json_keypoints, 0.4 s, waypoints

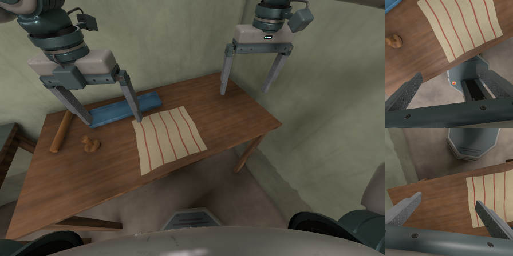R 485 -195 1121, 0 0 -100, 0 100 0, 128. L 396 198 1108, 0 0 -100, 0 -100 0, 128. Base. Camera 131 -5 1376, 62 -4 -78, -6 -100 0
{"right": {"points": [485.2, -195.3, 1241.4, 484.9, -269.2, 1121.3, 485.2, -121.2, 1121.5]}, "left": {"points": [396.2, 197.9, 1227.6, 395.8, 123.8, 1107.7, 395.8, 271.8, 1107.5]}, "base": [0.0, 0.0, 0.000]}

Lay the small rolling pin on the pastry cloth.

{"right": {"points": [490.5, -193.3, 1237.6, 488.2, -265.2, 1117.6, 492.3, -121.3, 1117.6]}, "left": {"points": [398.7, 205.0, 1224.8, 398.3, 130.9, 1104.9, 398.3, 278.9, 1104.8]}, "base": [0.0, 0.1, 0.000]}
